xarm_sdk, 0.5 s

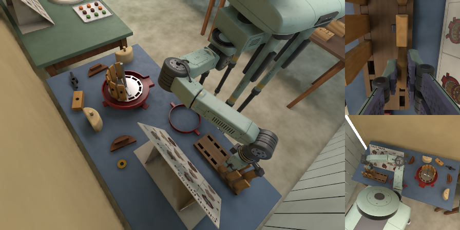R 429 449 132, 0 0 -100, 99 17 0, 11. Base. Camera 804 453 840, -33 -39 -86, -87 47 12
arm.set_servo_cartesian([429.1, 449.0, 132.0, -179.9, 0.1, 99.7])
arm.set_gripper_position(78)
base.move(0.0, 0.0, 0.0)

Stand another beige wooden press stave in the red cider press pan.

arm.set_servo_cartesian([440.4, 409.5, 180.0, -180.0, -0.1, 102.5])
arm.set_gripper_position(1)
base.move(0.1, 0.0, 0.0)
